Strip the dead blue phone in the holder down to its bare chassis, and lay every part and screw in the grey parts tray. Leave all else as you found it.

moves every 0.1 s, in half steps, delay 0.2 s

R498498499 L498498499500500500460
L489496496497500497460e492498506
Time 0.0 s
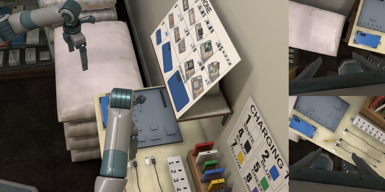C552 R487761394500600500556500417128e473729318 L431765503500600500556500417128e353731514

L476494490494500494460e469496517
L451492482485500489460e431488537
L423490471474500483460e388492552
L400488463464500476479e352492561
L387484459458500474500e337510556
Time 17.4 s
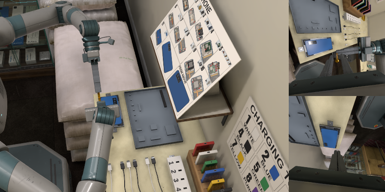C552 R460781449484571569403500477001e457744320 L458769460516571431516429431030e402752572

hold
hold
hold
L501508492500500500488
L502518480
L505528470
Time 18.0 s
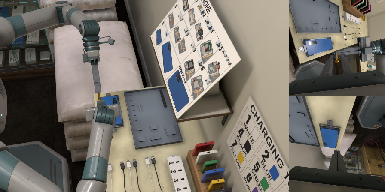C552 R460781450484571569403500477001e457744320 L458769460516571431516429431029e402752572

L506530468
L507528471
L504524476
L504516482
L502512488
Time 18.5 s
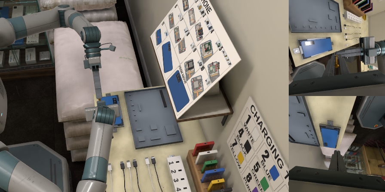C552 R460781450484571569403500477001e457744320 L459774455516571431517429431018e405755569

L501506492
hold
hold
L498498499500500500482
hold
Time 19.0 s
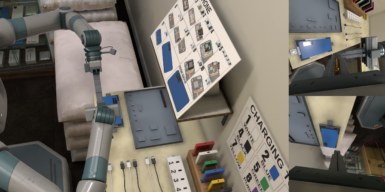C552 R460781450484571569403500477001e457744320 L460776453516571431517429431018e406756567

hold
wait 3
R497498501500500500523
hold
hold
hold
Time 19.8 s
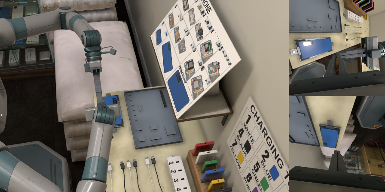C552 R460781450484571569403500477013e457744320 L460776453516571431517430431010e406756567

L495490509
L493476523
R498498499 L486466542504508493500
L478464562514520483500
L471472575524536472500
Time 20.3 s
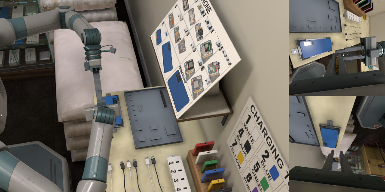C552 R460781450484571569403500477024e457744321 L460774455516571431516429431010e405756567

L466482579531550464500
R505502504496500499540 L465494581536558459500
R518510510492500498540 L465500581536562459500
R534522519484502497540 L467502582538566462500
R548536528475502494528 L465502581537568464500
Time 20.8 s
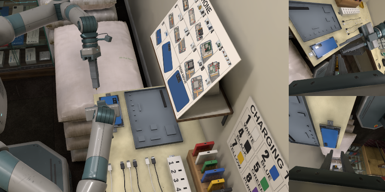C552 R461781450484571568403500477048e457744321 L454770469514579440482442420010e400749574

R551546529473502493500 L468502580536570466500
R544552525479502493500 L468504580536572467500
R529552516487502496500 L468504580535572469500
R517550507 L466504579536574472500
R508538502 L466504577535574476500e477472518
